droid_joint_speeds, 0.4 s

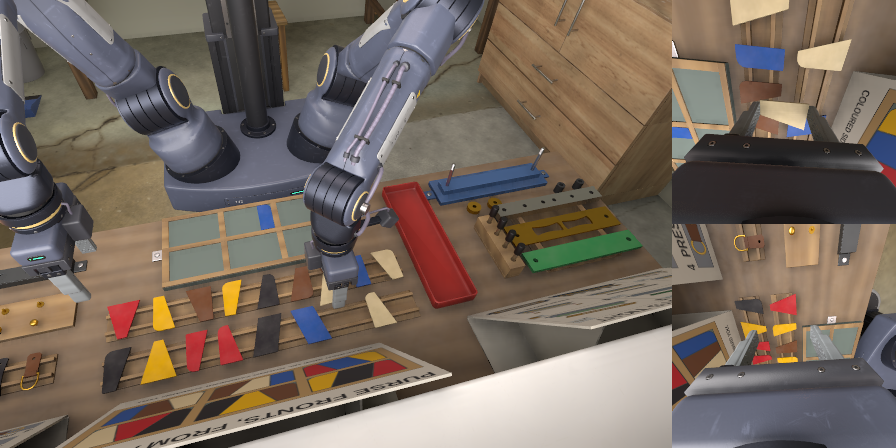R joints 8 14 5 95 -22 72 -86, 435 -302 161, 0 0 -100, -100 0 0, 75. L joints -6 43 22 93 -38 61 -43, 477 61 46, 0 0 -100, 100 0 0, 68. Torso joints 380. Camera 847 -46 674, -61 18 -77, 26 97 2

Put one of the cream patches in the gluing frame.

[0.00, 0.00, 0.00, 0.00, 0.00, 0.00, 0.00, 0.32, -0.28, -0.14, 0.03, 0.47, 0.02, -0.19, 0.48, 0.41, 0.000]
